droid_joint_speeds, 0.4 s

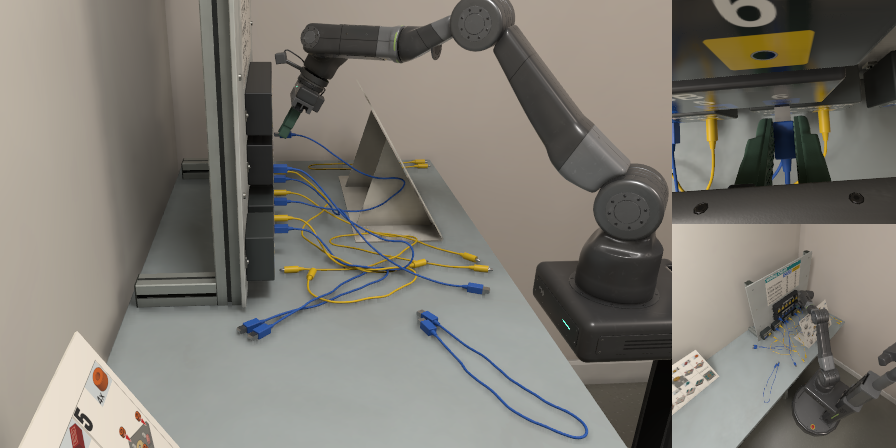R joints 34 53 39 18 64 -38, 693 -427 183, 48 0 -87, 0 -100 0, 15. Torso joints 437. Base. Camera 713 1087 613, -9 -91 -40, -100 9 2

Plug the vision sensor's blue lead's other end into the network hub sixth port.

[0.00, 0.00, 0.00, 0.00, 0.00, 0.00, 0.99, 0.000, 0.000, 0.000, 0.000]
